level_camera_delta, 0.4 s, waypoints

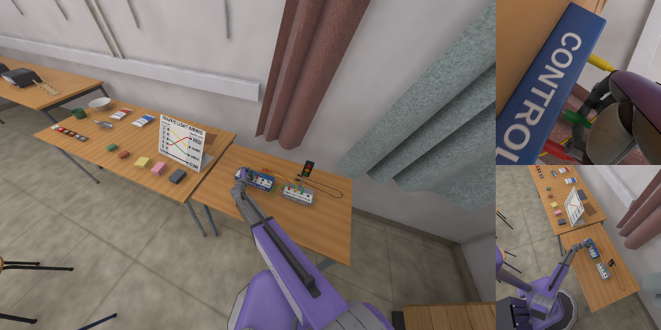R 38 856 683, 80 27 53, -55 -1 83, 0, tips 17 37 103, 19 58 104, 7 33 70, -8 28 64, -17 31 57. Base. Head 23 49. Camera 926, 0 75 66, 100 0 0

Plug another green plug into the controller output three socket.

R500504499500500500500t502513493i503486491m500500500r500500498l500500501 E500500
